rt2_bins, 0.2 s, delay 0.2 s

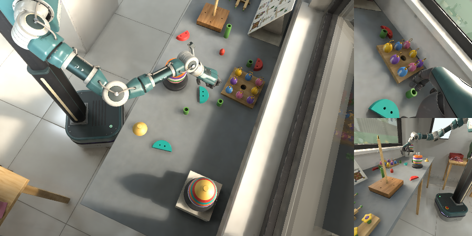R 709 -188 933, 1 -1 -100, 100 -9 1, 58, tips 15 10 124, 24 84 126, 6 83 125, -10 40 66, -21 39 60. Base. Camera 471 -813 2061, 7 37 -93, 100 -8 4

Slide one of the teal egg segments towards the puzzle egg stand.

0 128 128 106 128 128 128 101 128 128 128 128 128 128 128 128 128 128 128 128 128 128 128 128 128 128
